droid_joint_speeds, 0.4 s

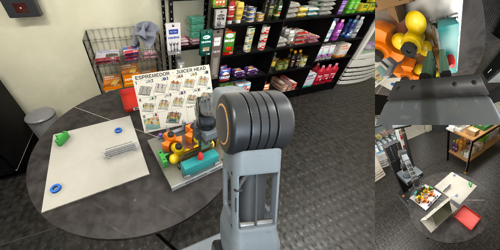R joints 14 19 108 0 53 -111, 474 -103 125, 0 0 -100, -99 -13 0, 11. Torso joints 379. Base. Head -20 41. Camera 19 137 675, 71 -26 -66, -35 -94 0

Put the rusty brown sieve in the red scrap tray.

[0.00, -0.07, -0.06, 0.00, 0.13, 0.00, 1.00, 0.000, 0.000, 0.000, 0.000, 0.00, 0.00]
